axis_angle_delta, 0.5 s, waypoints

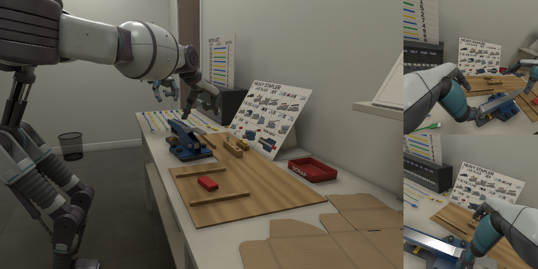R 672 -185 169, -11 29 -95, 94 34 0, 84, tips 22 -13 152, 22 127 153, 8 55 93. L 545 83 191, 11 -69 -71, -99 -16 0, 34, tips 21 -20 153, 21 -95 154, 9 -55 93. Camera 534 -1143 385, 14 95 -30, 99 -14 0

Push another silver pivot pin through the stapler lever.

right position: 3.9 1.2 -1.9; rotation: 0.94 0.33 -0.07 10.9; gripper: 5.8; thumb: -0.1 2.0 0.1; index: -0.1 -1.5 0.1; middle: 0.0 0.0 0.0
left position: 0.0 0.0 0.0; gripper: 3.5; thumb: 0.0 0.0 0.0; index: -0.1 0.0 0.0; middle: 0.0 0.0 0.0
